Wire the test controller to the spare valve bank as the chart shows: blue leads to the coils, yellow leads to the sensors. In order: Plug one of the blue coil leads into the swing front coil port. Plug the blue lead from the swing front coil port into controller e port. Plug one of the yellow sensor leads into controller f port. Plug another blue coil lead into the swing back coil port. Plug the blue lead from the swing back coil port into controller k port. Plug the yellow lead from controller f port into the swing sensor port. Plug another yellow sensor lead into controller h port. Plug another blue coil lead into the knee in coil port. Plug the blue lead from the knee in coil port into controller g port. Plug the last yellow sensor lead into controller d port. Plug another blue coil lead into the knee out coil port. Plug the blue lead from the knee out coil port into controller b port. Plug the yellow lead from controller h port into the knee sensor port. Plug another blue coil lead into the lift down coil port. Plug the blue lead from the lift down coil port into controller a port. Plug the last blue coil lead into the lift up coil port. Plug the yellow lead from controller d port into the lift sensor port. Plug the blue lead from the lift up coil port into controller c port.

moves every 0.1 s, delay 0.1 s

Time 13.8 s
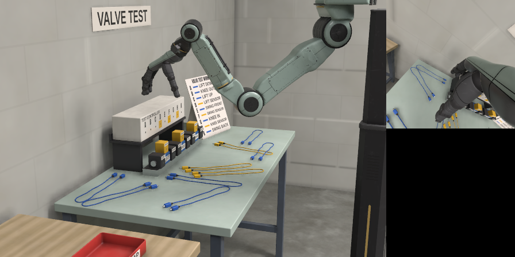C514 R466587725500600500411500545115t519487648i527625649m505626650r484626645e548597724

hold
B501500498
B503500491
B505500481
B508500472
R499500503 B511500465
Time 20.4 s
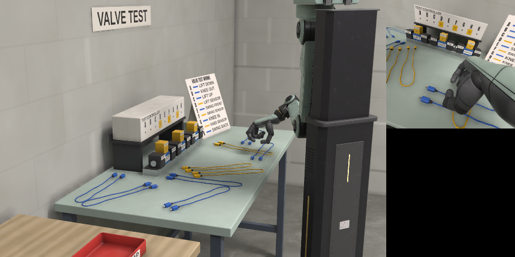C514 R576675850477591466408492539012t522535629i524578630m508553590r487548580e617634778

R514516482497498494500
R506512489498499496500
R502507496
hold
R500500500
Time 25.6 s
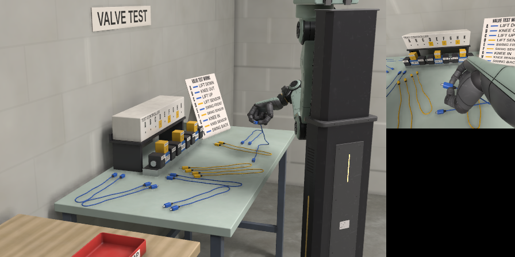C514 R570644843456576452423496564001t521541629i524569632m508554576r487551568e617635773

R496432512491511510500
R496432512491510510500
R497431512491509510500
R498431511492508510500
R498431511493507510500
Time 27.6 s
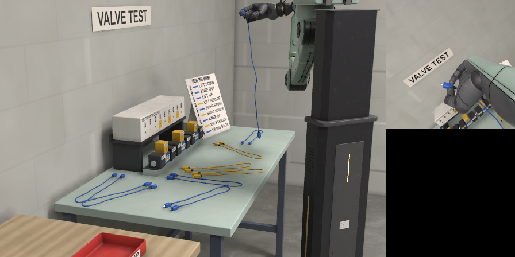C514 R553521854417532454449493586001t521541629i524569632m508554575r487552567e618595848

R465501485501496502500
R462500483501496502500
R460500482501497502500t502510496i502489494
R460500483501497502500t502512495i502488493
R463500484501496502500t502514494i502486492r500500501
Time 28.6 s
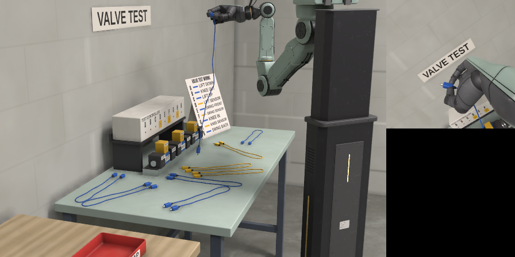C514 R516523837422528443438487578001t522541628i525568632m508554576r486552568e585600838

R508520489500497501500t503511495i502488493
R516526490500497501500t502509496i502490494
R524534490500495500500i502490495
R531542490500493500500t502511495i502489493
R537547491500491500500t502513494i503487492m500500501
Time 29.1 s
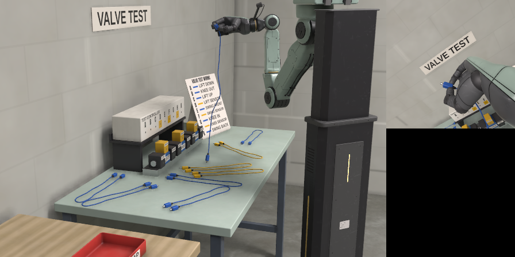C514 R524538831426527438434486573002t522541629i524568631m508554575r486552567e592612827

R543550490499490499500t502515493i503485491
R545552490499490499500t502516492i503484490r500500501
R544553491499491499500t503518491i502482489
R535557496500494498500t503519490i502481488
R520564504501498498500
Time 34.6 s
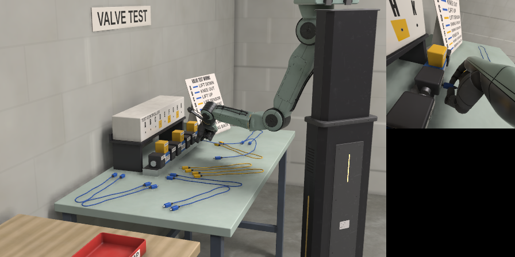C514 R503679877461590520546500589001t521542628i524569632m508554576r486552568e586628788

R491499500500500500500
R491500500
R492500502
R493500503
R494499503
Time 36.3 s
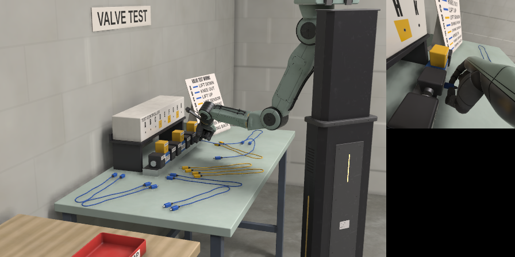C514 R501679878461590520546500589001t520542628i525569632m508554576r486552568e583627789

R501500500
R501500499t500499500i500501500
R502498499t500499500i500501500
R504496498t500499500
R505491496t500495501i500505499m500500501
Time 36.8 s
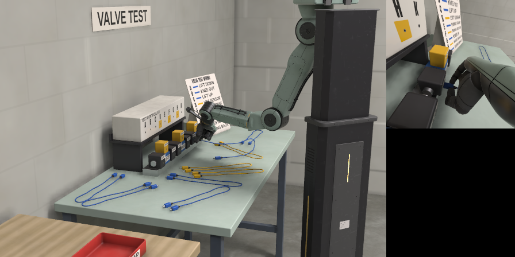C514 R502678878461590520546500589004t519540628i524571633m508554576r486552568e585628789

R506487494t501493500i499509498m500499506r500498505
R508485493t502495500m500500507r500499506
R510486493t502499500i499502499m500500507r500499506
R509490494i500499500m500500506r500499506
R507494496t501501500i500498500m500499505r500498505
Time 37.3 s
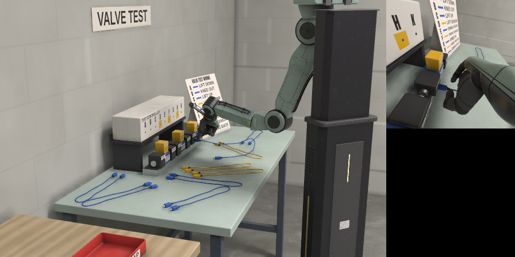C514 R506672875461590520546500589014t521534628i523580631m508554583r487551574e589629786

R504497498m500500503r500498504
Rm500500502
Rm500500502
hold
hold
R505494498500499500500
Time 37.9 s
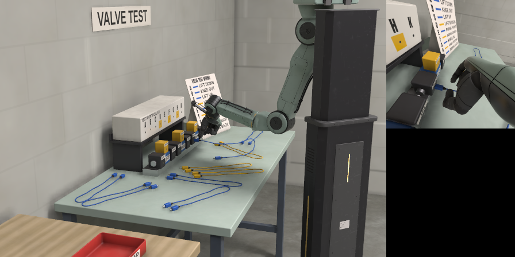C514 R508670873461590520546500589011t522535628i523578631m508553589r487548579e590630785

R510489493500497500500
R515495482499491499500
R519505472499483498500
R522513465500478499500
R525515462500475499500
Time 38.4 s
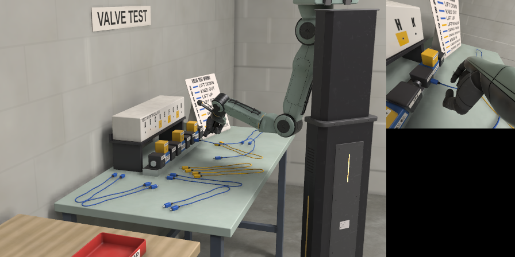C514 R514669866460591514532500595011t522535628i523578631m508553589r487548579e600633779

R529510461499476499500
R530505462499478500500
R523508468500481500500
R514514475500485500500
R505515485500492500500
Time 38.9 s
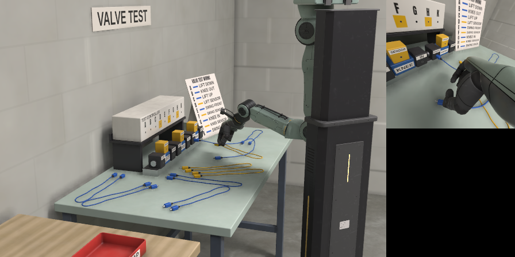C514 R528674844460592496490500599011t522535628i523578631m508553589r487548579e623635761

R499513494499497500500
R498508498499499500500
hold
hold
hold
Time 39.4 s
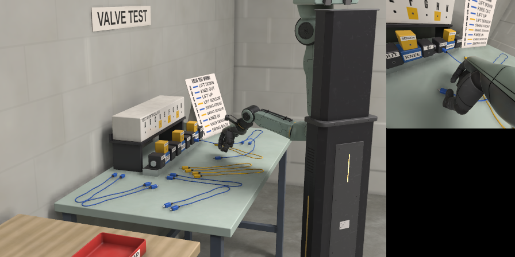C514 R529680840460592493482500598011t522535628i523578631m508553589r487548579e626634758

hold
R498503500500499501500
R496507500500497501500
R495514500500496501500
R495518500500497501500
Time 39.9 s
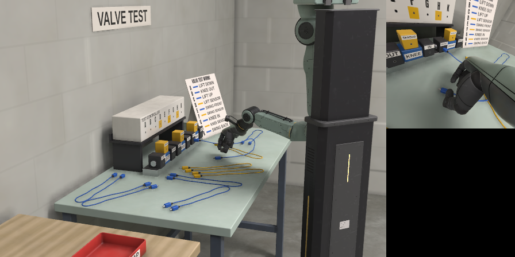C514 R528681840460591492480500598011t522535628i523578631m508553589r487548579e626634758

R497517499500498501500
R498514499500498501500
R500512500
R500510500500500500500
R500506500
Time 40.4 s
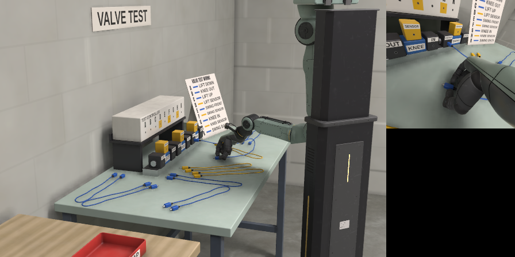C514 R527690840459591490475500597011t522535628i523578631m508553589r487548579e625634759

hold
hold
Rt500500501
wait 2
Rt500503500i501497500
Rt500504500i501495500
hold
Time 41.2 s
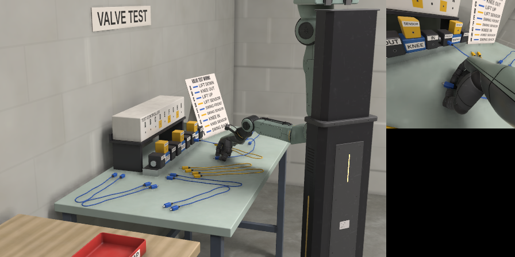C514 R527691840459591490475500597009t523537628i524576631m508553589r487548579e625634759

Ri500495500
Ri500495500
Rt499501500i500495500
Rt499498500i500499500
Rt500505498i501495497m500499498r500500499
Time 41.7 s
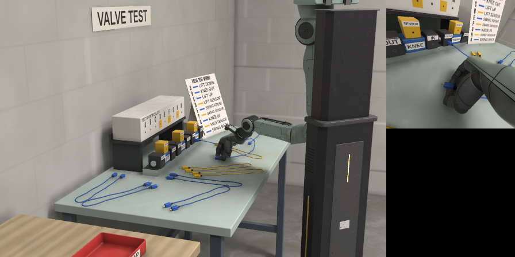C514 R527691840459591490475500597003t523539628i524569631m508553589r487548579e625634759

Rt501512494i502489493m500500496r500500497
Rt501517492i503485491m500500496r500500496
Rm500500496r500500496
Rt502517492i503483491m500500496r500500497
Rm500500496r500500497
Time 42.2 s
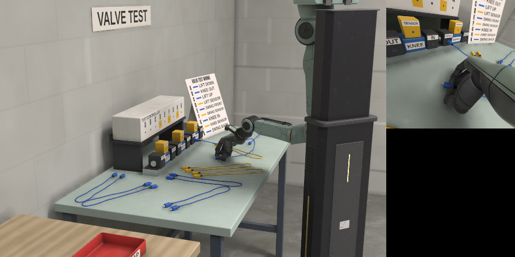C514 R527691840459591490475500597001t523541627i527569630m508553584r487548575e625634759

Rt502517492m500500496r500501497
hold
Ri503483489m500500497r500501497
Rm500500497r500501497
R500498500
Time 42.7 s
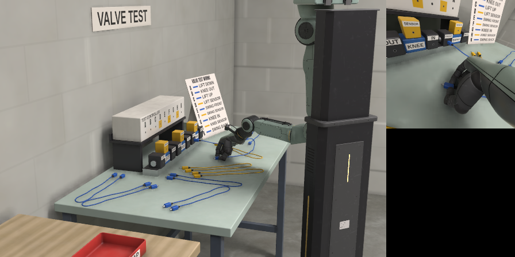C514 R527691840459591490475500597001t522541628i525569631m508553578r487550570e625634759

R500490500m500501498r500501498
R494478502500503500500t503516493i503484491r500502498
R485467505500506500500t502511495i502488493m500501498
R473462509500509500500t502508497i502491495
R462464512500514500500t502510496i502489494
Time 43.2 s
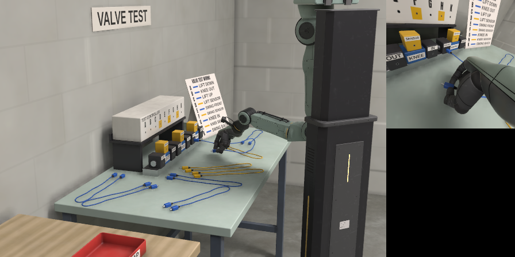C514 R522680841458591493482500598002t522541628i524569631m508554575r487552567e623635761

R457465511500517500500t502512495i502487493
R457463509499517500500t502514493i503486491m500500501
R459461506499517499500t503516492i504484490
R460459503500517499500t503518491i504483489
R457464503500516500500
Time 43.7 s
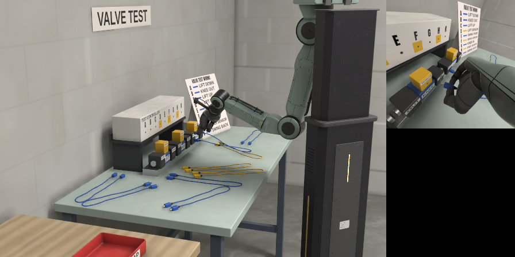C514 R499659847458591506514500599002t523540628i524568631m508554576r487552567e600633775

R453472505500515500500
R455482506500512499500
R461492507500507499500
R472499507500504500500
R483501505
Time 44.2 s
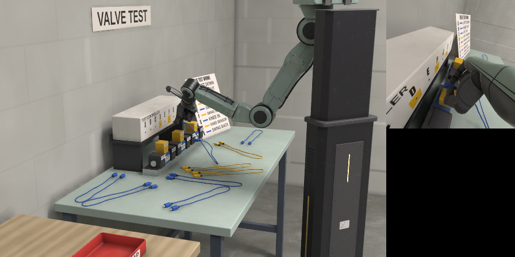C514 R476648851461591515536500593002t523541628i524568631m508554576r487552567e571623783

R491501503
Rt503516492i504484490
R499500501t502512495i502488493m500500499
Rt502507497i502492495
hold
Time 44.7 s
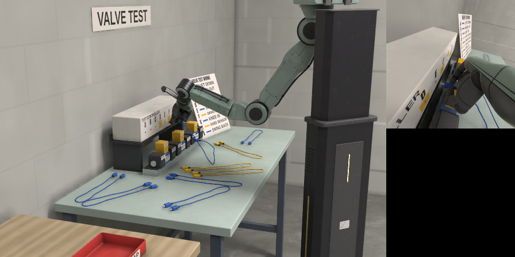C514 R472649852461591516537500593002t523540628i524568631m508554575r487552567e566620785

hold
Rm500500501
hold
hold
hold
R496500502500500499500
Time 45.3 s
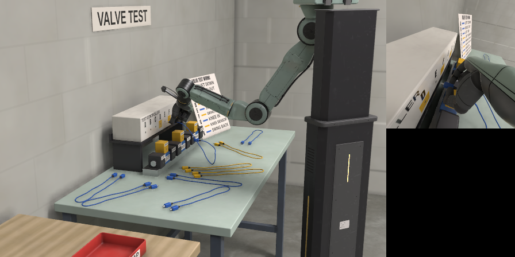C514 R472649852461591516537500593002t524540628i525568631m508554576r487552567e566620785

R493500503499500498500
R492500503
R493500503
R493500502
R494500502
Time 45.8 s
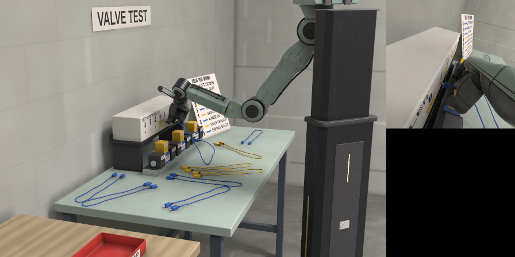C514 R469649853462592515537500593002t524540628i525568631m508554576r487552567e562617786

hold
Rt501510497i501490495
Rt502511495i502488493
Rt503513494i503487492
Rt503515493i503485491
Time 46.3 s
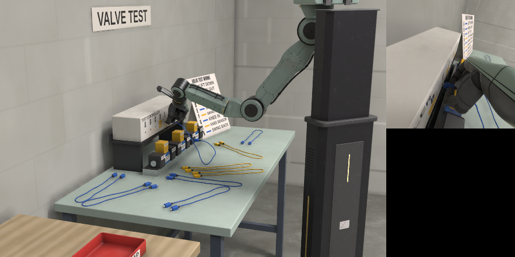C514 R468649854463592515537500593002t523540628i525568631m508554576r487552567e561616787

Rt503517492i503483490
Ri501482489
Rt503517492
hold
hold
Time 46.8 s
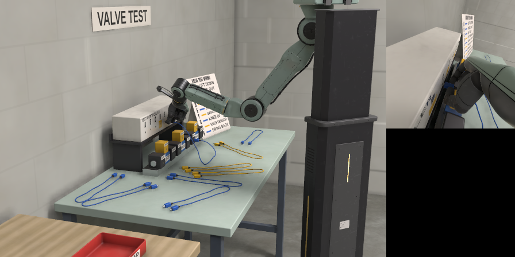C514 R468649854462591515537500593001t523541628i524569631m508554576r487552567e561616787

hold
hold
hold
hold
hold
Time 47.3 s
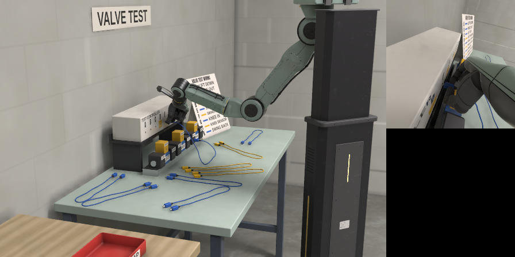C514 R468649854462591515537500593001t523541628i524568631m508554576r487552567e561616787

R497500501
R495499501500501500500
R493498500
R491498500
R491499500
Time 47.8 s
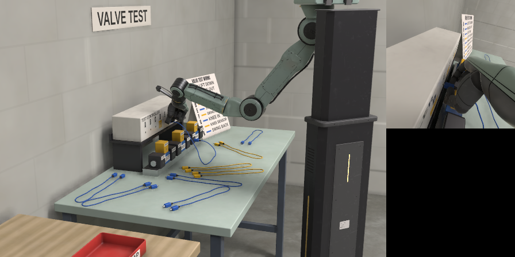C514 R467648854463592515538500592001t522541628i524569631m508554576r487552567e560616787

R492501500
R493501502
R493501503
R494500503
R495498502
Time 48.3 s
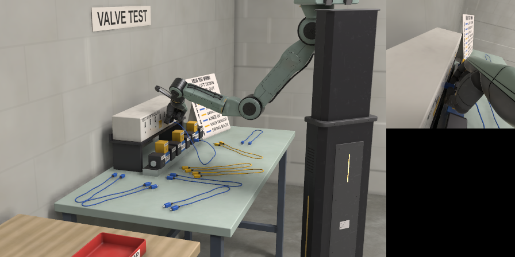C514 R466649854463591515538500593001t522541628i524569631m508554576r487552567e559615787

R494497501
R493497500
R493498501
R492499501
hold
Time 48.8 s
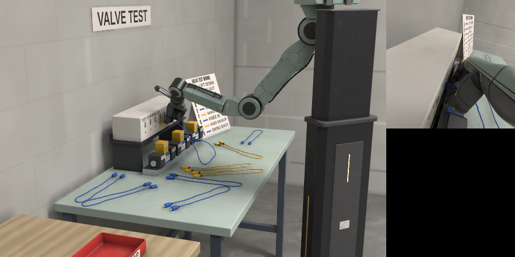C514 R466649854463592515538500592001t522541628i524569631m508554576r487552567e558615787

hold
hold
R497500501t503509497i502490495
R501500500t501500500i500499500
R501500500t500499500i500501500
R501500500
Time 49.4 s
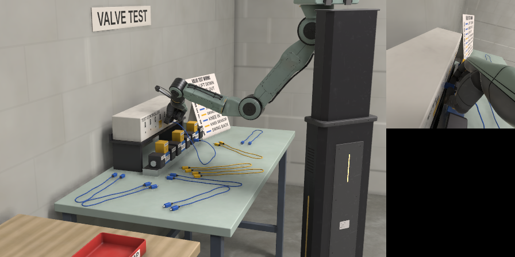C514 R466649854462591515538500593002t522541628i524569631m508554576r487552567e559615787

R502499499t500499500i500501500
R503496498t500499500
R505491496t500495500i500504499
R507487495t500496500i500505499
R509485494t500498500i499504499m500500501r500500501
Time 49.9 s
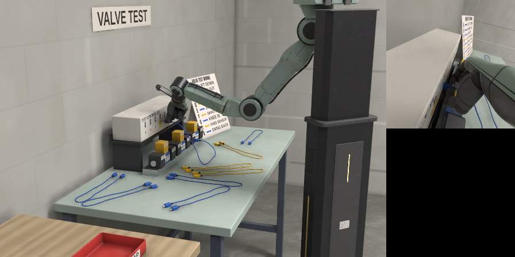C514 R467647853462591515538500593006t522538628i524572631m508554576r487552567e560616787

R511486494t500501500m500499506r500498506
R510489495m500500507
R507494496m500500507r500499506
R504498498m500500507r500499506
Rm500499506r500499506
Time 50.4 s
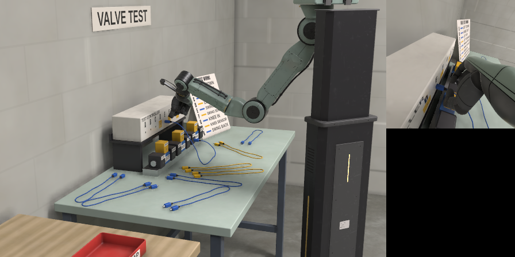C514 R472640850462591515538500593009t522537628i523576631m508554583r487550573e563618785

R500499500m500499504r500499504
Rr500499502
Rm500500501
hold
hold
R507495500500501500500
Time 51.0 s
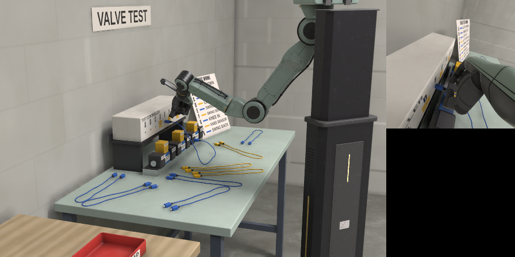C514 R473640850463591515538500593009t522537628i523576631m508552589r487548579e563618785

R516491502500502500500
R529501511500505500500
R540516521500509500500
R544529528500511500500
R543535531500512500500
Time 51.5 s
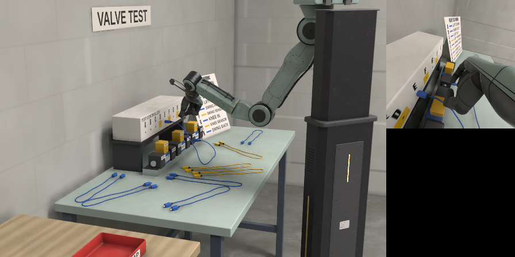C514 R487643856464591519547500588009t522537628i523576631m508552589r487548579e570622786

R543537532501513500500
R543536531501513500500
R545534531501513500500
R546531532501513501500
R546531531501512500500
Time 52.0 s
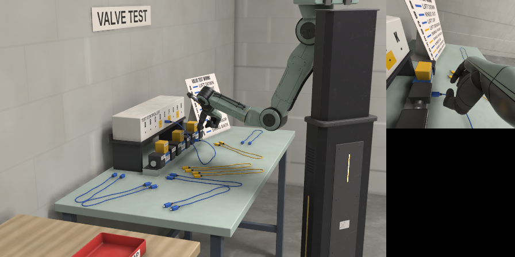C514 R512662874469591528567500574009t522537628i523576631m508552589r487548579e583627787

R543531530501511500500
R534530526500509500500
R522528522500506500500
R510522515501504499500
R502515508
